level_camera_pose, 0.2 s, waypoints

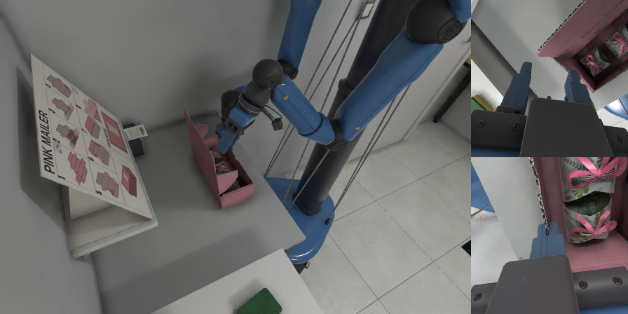R 36 798 759, 0 100 0, -89 0 -46, 3. L 19 567 550, -39 90 -20, 43 37 83, 46. Base. Camera 875, 6 75 66, 100 -8 0
R509700440500600500411500454003 L505642388461590480543537583046 B500500500

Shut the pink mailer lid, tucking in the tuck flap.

R509700440500600500411500454000 L499641391464592483561537569046
